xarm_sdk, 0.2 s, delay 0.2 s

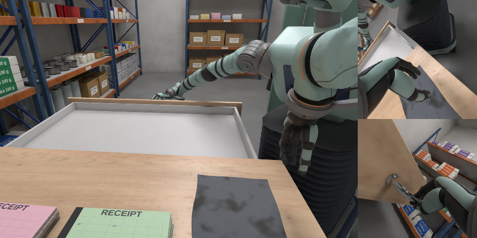R 293 -766 538, 67 -4 -74, 74 -6 67, 0, tips 5 36 102, 17 34 100, 4 50 105. L 557 116 747, 22 21 -95, 69 66 31, 42, tips 13 -12 105, 18 -66 106, 3 -67 106. Camera 951 239 993, -59 -70 -41, -77 64 0
right.set_servo_cartesian([292.9, -766.3, 538.1, 138.1, -0.4, 86.0])
right.set_gripper_position(0)
right.move_thumb(5.0, 36.2, 101.7)
right.move_index(16.7, 34.0, 100.1)
right.move_middle(3.9, 50.1, 105.4)
left.set_servo_cartesian([557.3, 115.6, 746.8, 162.1, 0.0, 133.8])
left.set_gripper_position(441)
left.move_thumb(13.0, -12.1, 104.8)
left.move_index(17.7, -66.4, 105.6)
left.move_middle(3.5, -66.8, 105.6)

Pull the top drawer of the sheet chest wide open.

right.set_servo_cartesian([293.0, -766.0, 539.4, 138.1, -0.5, 86.0])
right.move_thumb(17.5, 64.9, 85.1)
right.move_index(16.1, 23.8, 93.7)
right.move_middle(3.8, 38.5, 99.4)
left.set_servo_cartesian([556.8, 116.4, 747.0, 162.1, 0.1, 133.8])
left.set_gripper_position(443)
left.move_thumb(13.1, -12.0, 104.9)
left.move_index(17.7, -66.7, 105.8)
left.move_middle(3.5, -67.1, 105.2)
